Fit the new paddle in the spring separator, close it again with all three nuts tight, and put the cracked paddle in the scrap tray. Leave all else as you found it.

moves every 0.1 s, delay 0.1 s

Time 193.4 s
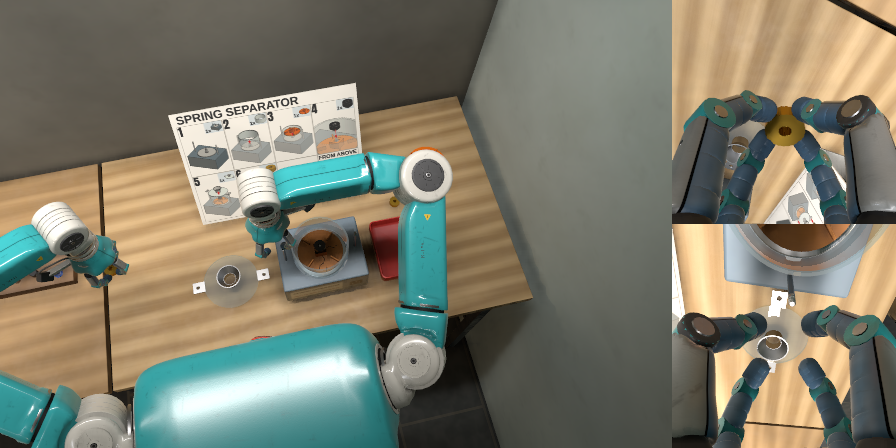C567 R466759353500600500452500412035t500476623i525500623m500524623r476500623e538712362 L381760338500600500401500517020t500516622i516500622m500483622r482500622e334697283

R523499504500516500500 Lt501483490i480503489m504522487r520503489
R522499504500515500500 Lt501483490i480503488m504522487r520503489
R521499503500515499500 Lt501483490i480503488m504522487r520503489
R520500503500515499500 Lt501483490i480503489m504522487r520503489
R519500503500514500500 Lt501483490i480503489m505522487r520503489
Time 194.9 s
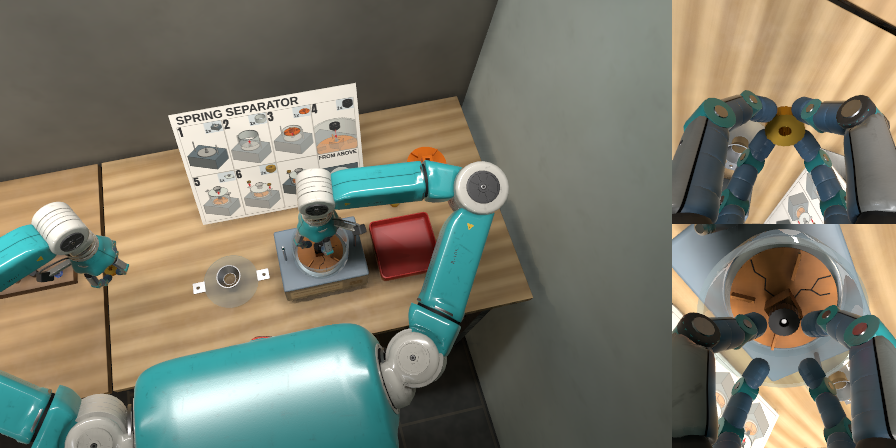C567 R488769357500600499411499455035t500476623i525500623m500524623r476500623e560715357 L381760338500600500401500517020t500516622i516500622m500483622r482500622e334697283

Lt501483490i480503489m505522487r520503489
Lt501483490i480503489m505522487r520503489
Lt501483490i480503488m505522486r520503489
Lt501483490i479503488m505522486r520503489
R500499499 Lt501483491i480503489m505522487r520503490
R500501499 Lt501483490i480503488m505522487r520503489
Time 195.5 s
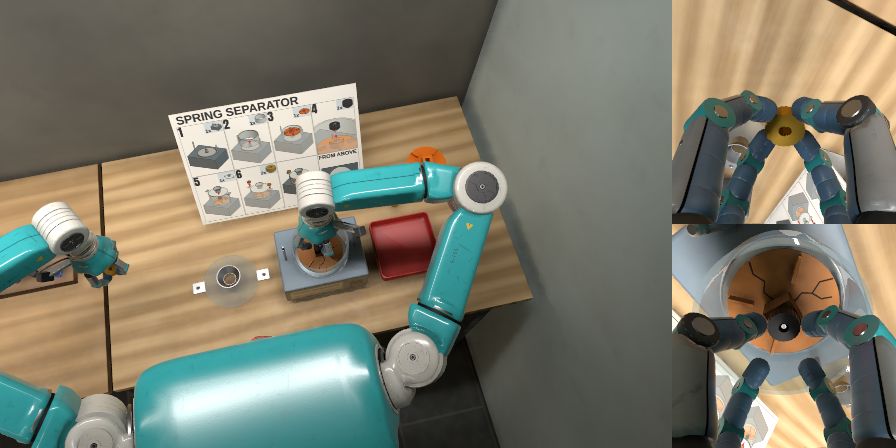C567 R488770357500600499411500454035t500476623i525500623m500524623r476500623e560716358 L381760338500600500401500517020t500516622i516500622m500483622r482500622e334697283

R500503500500501500500 Lt501483490i480503488m505522487r520503489
R500504500 Lt501483490i480503489m505522487r520503489
R500505500501501500500 Lt501483490i480503489m505522487r520503489
R500505499501501500500 Lt501483490i480503489m505522487r520503489
R500504499500502500500 Lt501483490i480503489m505522487r520503489
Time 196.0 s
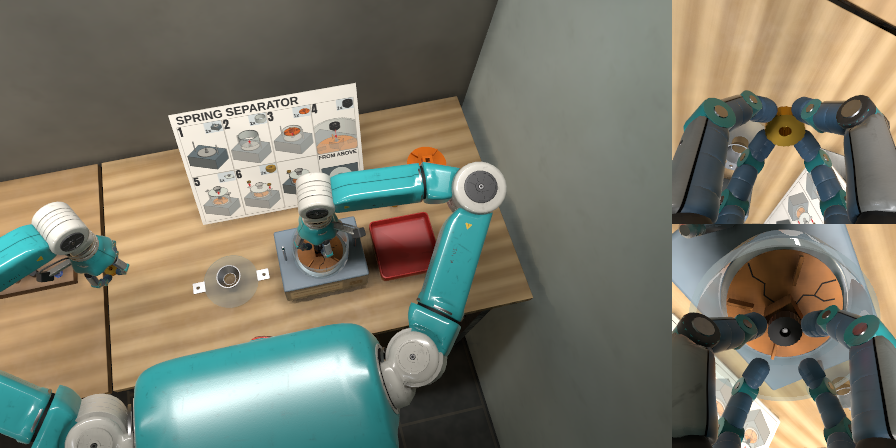C567 R488773357500600500410500456035t500476623i525500623m500524623r476500623e560717358 L381760338500600500401500517020t500516622i516500622m500483622r482500622e334697283

R500504499 Lt501483490i480502489m505522487r520503489
R500504499 Lt501483490i480502489m505522487r520503489
R500504499500501499500 Lt501483490i480502489m505522487r520503489
R501505499 Lt501483490i480502489m505522487r520503489
R501505499501501500500 Lt501483490i480502489m505522487r520503489
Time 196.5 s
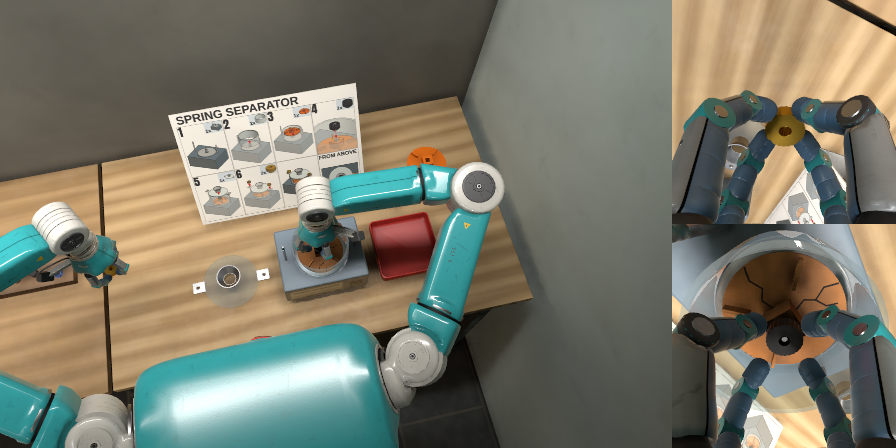C567 R488776357501600500409501458035t500476623i525500623m500524623r476500623e560718359 L381760338500600500401500517020t500516622i516500622m500483622r482500622e334697283

R501505499 Lt501483490i480502489m505522487r520502489
R500504499500501500500 Lt501483490i480502489m505522487r520502489
R500502499 Lt501483490i480502489m505522487r520502489
R500500499 Lt501483490i480502489m505522487r520502489
Lt501483490i480502489m505522487r520502489
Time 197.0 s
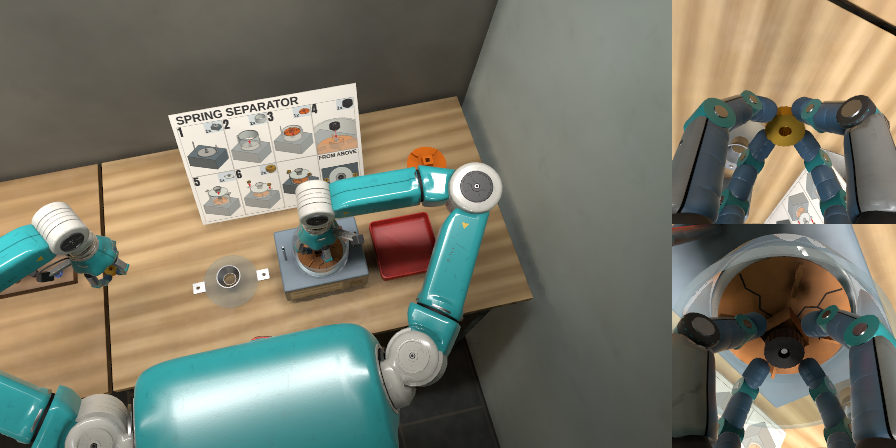C567 R488778357501600500409501459035t500476623i525500623m500524623r476500623e560719359 L381760338500600500401500517020t500516622i516500622m500483622r482500622e334697283

Lt501483490i480502489m505522487r520502489
Ri499500500m500499500r501500500 Lt501483490i480502489m505522487r520502489
Rt500509500i495500500m500495500r505500500 Lt501483490i480502489m505522487r520502489
R500499500t500510500 Lt501483490i480502489m505522487r520502489
Rt500505500i495500500m500495500r506500500 Lt501483490i480502489m505522487r520502489
Rt500499500i494500500m500494500r506500500 Lt501483490i480502489m505522487r520502489
Ri494500500r505500500 Lt501483490i480502489m505522487r520502489
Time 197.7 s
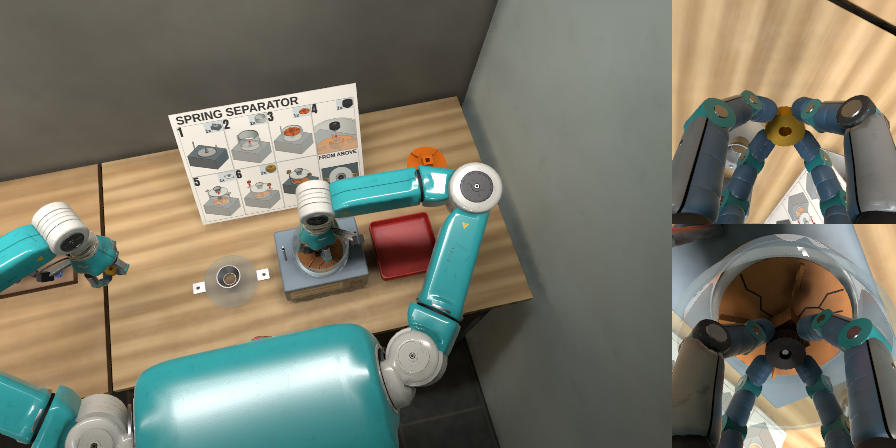C567 R488779357501600500409501459025t500482624i520500624m500520624r481500623e560720359 L381760338500600500401500517020t500516622i516500622m500483622r482500622e334697283

Rt500509497i491500496m500491496r509500496 Lt501483490i480502489m505522487r520502489
Rt500516493i482500489m500482489r518500489 Lt501483490i480502489m505522487r520502489
Rt500519490i475500484m500476484r524500484 Lt501483490i480502489m505522487r520502489
Rm500477485r522500486 Lt501483490i480502489m505522487r520502489
Rt500512494i483500491m500484492r514500492 Lt501483490i480502489m505522487r520502489
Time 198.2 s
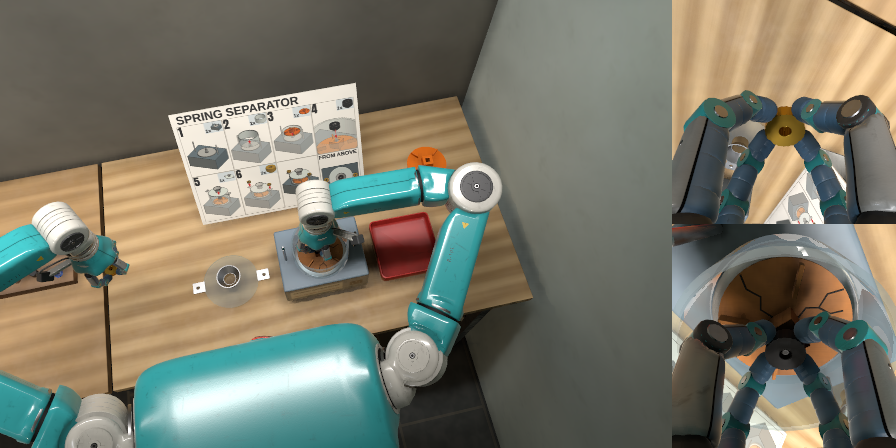C567 R488779357501600500409501459021t500483623i518500623m500517622r484500622e560720359 L381760338500600500401500517020t500516622i516500622m500483622r482500622e334697283

Lt501483490i480502489m505522487r520502489
Lt501483490i480502489m505522487r520502489
Lt501483490i480502489m505522487r520502489
Lt501483490i480502489m505522487r520502489
Lt501483490i480502489m505522487r520502489
R500499499500495500500 Lt501483490i480502489m505522487r520502489
R500499499500488500500 Lt501483490i480502489m505522487r520502489
R500498499500478500500i484501492r515501493 Lt501483490i480502489m505522487r520502489
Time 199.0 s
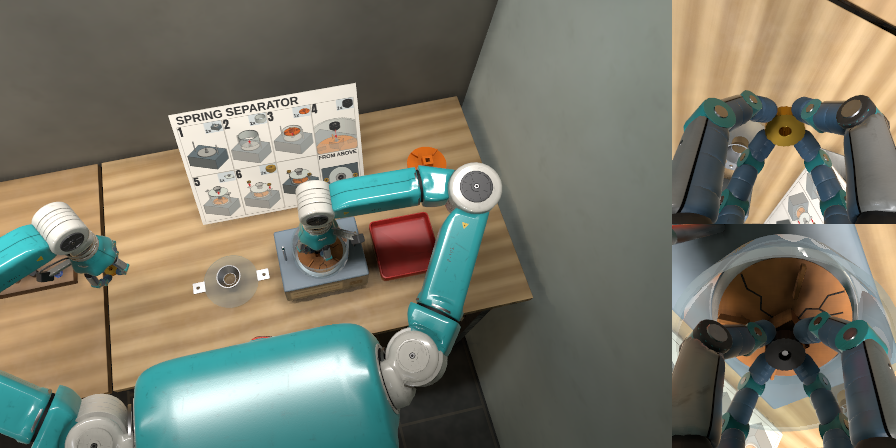C567 R488779357501600500412501452021t500483623i518500623m500518623r483500622e560720359 L381760338500600500401500517020t500516622i516500622m500483622r482500622e334697283

R500498499500469501500 Lt501483490i480502489m505522487r520502489
R500498499500460501500 Lt501483490i480502489m505522487r520502489
R500498499501454500500t500513494i484501492r515501492 Lt501483490i480502489m505522487r520502489
R500498499501450500500i484501492r515501492 Lt501483490i480502489m505522487r520502489
R500498499500449500500i484501492r515501492 Lt501483490i480502489m505522487r520502489
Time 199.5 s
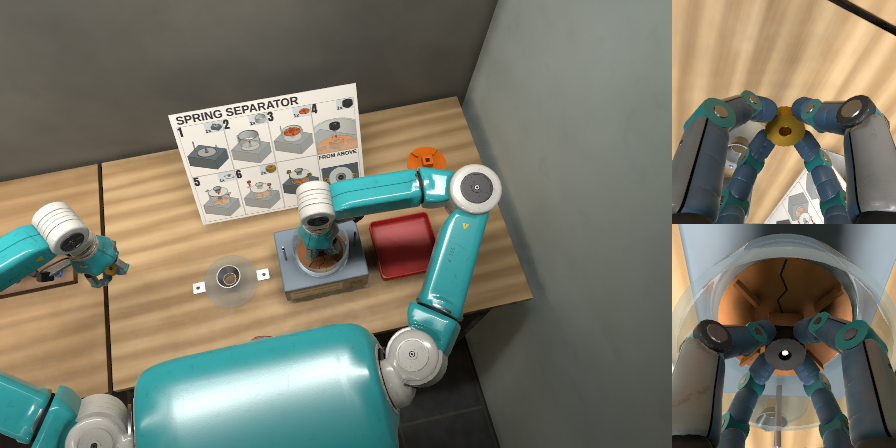C567 R488779357500600501469501405021t500483623i518500623m500518623r483500623e560723360 L381760338500600500401500517020t500516622i516500622m500483622r482500622e334697283

R500498499500449500500t500513493i484502492m500483491r515502492e499504501 Lt501483490i480502489m505522487r520502489
R500498499500448500500i484502492r516502492 Lt501483490i480502489m505522487r520502489
R501498499500448500500i484502492r516502492 Lt501483490i480502489m505522487r520502489
R501498499500449500500i484502492r516502492 Lt501483490i480502489m505522487r520502489
R501498499500449500500i484502492r516502492 Lt501483490i480502489m505522487r520502489
